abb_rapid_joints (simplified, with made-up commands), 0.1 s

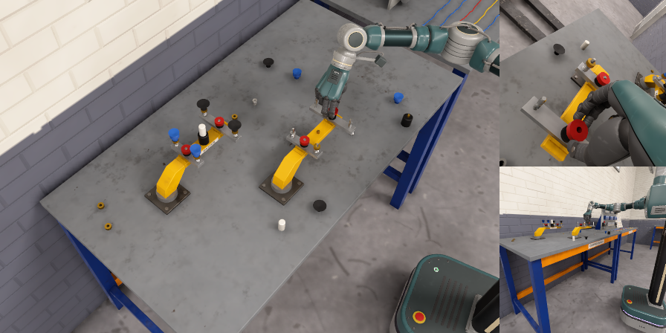R joints 86 26 -79 60 111 -75 -55, 644 -40 1006, -1 -1 -100, 7 100 -1, 23, tips 15 26 124, 24 65 125, 7 64 125, -10 42 59, -21 41 53. Torso joints 691. Base. Camera 361 972 2155, 29 -50 -82, -88 -48 -2
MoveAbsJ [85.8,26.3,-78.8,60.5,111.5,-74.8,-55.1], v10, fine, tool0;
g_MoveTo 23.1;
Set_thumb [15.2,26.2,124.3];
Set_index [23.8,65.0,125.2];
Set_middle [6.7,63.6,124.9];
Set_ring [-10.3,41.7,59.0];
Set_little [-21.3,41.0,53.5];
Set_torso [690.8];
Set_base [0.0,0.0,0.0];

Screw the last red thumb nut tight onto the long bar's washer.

MoveAbsJ [85.4,26.3,-79.1,60.5,111.4,-74.3,-55.4], v20, fine, tool0;
g_MoveTo 8.3;
Set_thumb [15.5,31.6,123.1];
Set_index [23.8,62.2,124.7];
Set_middle [6.5,61.4,124.0];
Set_ring [-10.1,41.6,59.1];
Set_little [-20.7,40.9,53.4];
Set_torso [692.8];
